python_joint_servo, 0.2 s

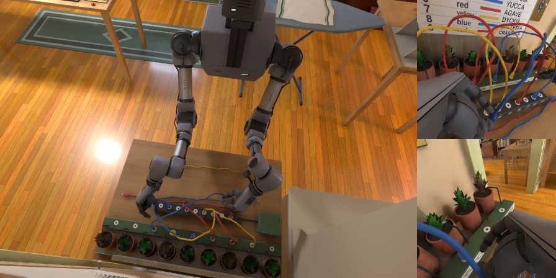R joints 30 -7 79 -21 -67 90, 692 -249 92, 56 40 -72, 35 -91 -23, 6, tips 15 31 124, 22 60 125, 5 44 64, -12 42 57, -28 40 51. L joints 33 -12 93 24 -95 25, 593 49 147, -23 -65 -72, -97 11 21, 0, tips 11 -39 123, 21 -57 125, 5 -45 63, -12 -43 56, -28 -40 51. Torso joints 458. Base. Camera 882 -15 1158, -48 -4 -87, -15 99 3
right.servo_j([0.523, -0.113, 1.381, -0.369, -1.174, 1.565])
right.gripper.move(0.006)
right.move_thumb(0.015, 0.031, 0.124)
right.move_index(0.022, 0.060, 0.125)
right.move_middle(0.005, 0.044, 0.064)
right.move_ring(-0.012, 0.042, 0.057)
right.move_little(-0.028, 0.040, 0.051)
left.servo_j([0.571, -0.216, 1.629, 0.410, -1.666, 0.439])
left.gripper.move(0.000)
left.move_thumb(0.011, -0.039, 0.123)
left.move_index(0.021, -0.057, 0.125)
left.move_middle(0.005, -0.045, 0.063)
left.move_ring(-0.012, -0.043, 0.056)
left.move_little(-0.028, -0.040, 0.051)
torso.move(0.458)
base.move(0.000, 0.000, 0.000)

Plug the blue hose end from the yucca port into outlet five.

right.servo_j([0.410, -0.098, 1.665, -0.329, -1.334, 1.487])
right.gripper.move(0.010)
right.move_thumb(0.015, 0.028, 0.124)
right.move_index(0.022, 0.064, 0.125)
right.move_middle(0.005, 0.043, 0.070)
right.move_ring(-0.012, 0.039, 0.064)
right.move_little(-0.027, 0.038, 0.057)
left.servo_j([0.544, -0.212, 1.670, 0.372, -1.646, 0.492])
left.move_thumb(0.019, -0.060, 0.115)
left.move_index(0.019, -0.036, 0.115)
